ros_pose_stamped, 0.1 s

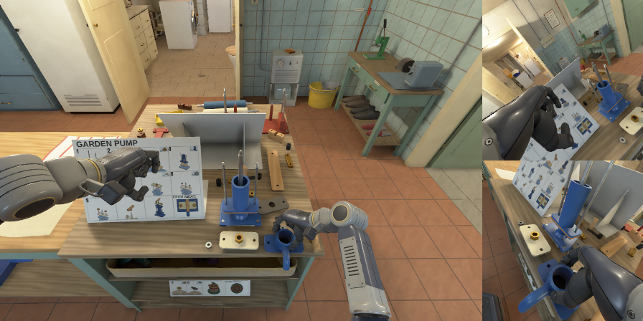R 472 -138 42, -18 25 -95, 81 58 0, 49, tips 15 12 125, 24 75 125, 5 78 125, -10 40 61, -21 39 55. L 458 207 330, 25 -18 -95, -92 26 -29, 20, tips 17 -23 106, 17 -72 108, 6 -43 74, -10 -40 66, -21 -39 60. Base. Head 0 43. Camera 116 1 717, 73 0 -68, 0 -100 0
right_pose: {position: {x: 0.4721, y: -0.1375, z: 0.0422}, orientation: {x: -0.453, y: -0.878, z: -0.070, w: 0.139}}
right_gripper: {position: 0.0491}
right_thumb: {thumb_x: 0.0151, thumb_y: 0.0123, thumb_z: 0.1246}
right_index: {index_x: 0.0242, index_y: 0.0752, index_z: 0.1254}
right_middle: {middle_x: 0.0049, middle_y: 0.0775, middle_z: 0.1249}
right_ring: {ring_x: -0.0097, ring_y: 0.0398, ring_z: 0.0608}
right_little: {little_x: -0.0206, little_y: 0.0391, little_z: 0.0545}
left_pose: {position: {x: 0.4585, y: 0.2073, z: 0.3297}, orientation: {x: -0.590, y: 0.792, z: -0.150, w: 0.048}}
left_gripper: {position: 0.0198}
left_thumb: {thumb_x: 0.0171, thumb_y: -0.0227, thumb_z: 0.1058}
left_index: {index_x: 0.0168, index_y: -0.0716, index_z: 0.1077}
left_middle: {middle_x: 0.0062, middle_y: -0.0435, middle_z: 0.0743}
left_ring: {ring_x: -0.0100, ring_y: -0.0401, ring_z: 0.0664}
left_little: {little_x: -0.0214, little_y: -0.0391, little_z: 0.0597}
base: {forward: 0.0000, left: 0.0000, turn_left: 0.000}
head: {pan: 0.001, tilt: 0.750}

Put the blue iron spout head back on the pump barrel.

right_pose: {position: {x: 0.4732, y: -0.1371, z: 0.0705}, orientation: {x: -0.449, y: -0.880, z: -0.069, w: 0.139}}
right_gripper: {position: 0.0341}
right_thumb: {thumb_x: 0.0192, thumb_y: 0.0623, thumb_z: 0.1073}
right_index: {index_x: 0.0214, index_y: 0.0487, index_z: 0.1173}
right_middle: {middle_x: 0.0049, middle_y: 0.0521, middle_z: 0.1161}
right_ring: {ring_x: -0.0098, ring_y: 0.0399, ring_z: 0.0584}
right_little: {little_x: -0.0205, little_y: 0.0391, little_z: 0.0530}
left_pose: {position: {x: 0.4583, y: 0.2072, z: 0.3299}, orientation: {x: -0.590, y: 0.792, z: -0.150, w: 0.049}}
left_gripper: {position: 0.0201}
left_thumb: {thumb_x: 0.0171, thumb_y: -0.0218, thumb_z: 0.1060}
left_index: {index_x: 0.0168, index_y: -0.0714, index_z: 0.1078}
left_middle: {middle_x: 0.0062, middle_y: -0.0435, middle_z: 0.0744}
left_ring: {ring_x: -0.0100, ring_y: -0.0401, ring_z: 0.0665}
left_little: {little_x: -0.0212, little_y: -0.0391, little_z: 0.0597}
base: {forward: -0.0001, left: -0.0002, turn_left: 0.000}
